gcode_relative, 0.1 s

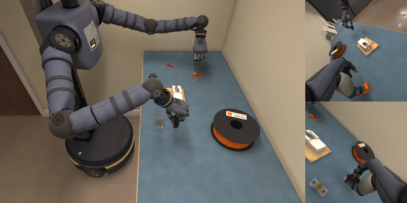R 566 -320 115, 0 0 -100, 95 31 0, 14, tips 15 32 124, 23 61 126, 7 61 125, -10 42 56, -22 41 51. L 659 155 112, 0 0 -100, -4 100 0, 28, tips 15 -17 124, 15 -76 125, 6 -43 74, -10 -40 66, -22 -39 59. Base. Camera 533 -863 729, -9 72 -69, 99 13 1

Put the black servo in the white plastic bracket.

T1 G91 G1 X0.0 Y14.8 Z0.8 A-0.2 B0.0 C-0.7 S0.1
T2 G91 G1 X0.0 Y0.0 Z0.0 A0.0 B0.0 C0.0 S27.6
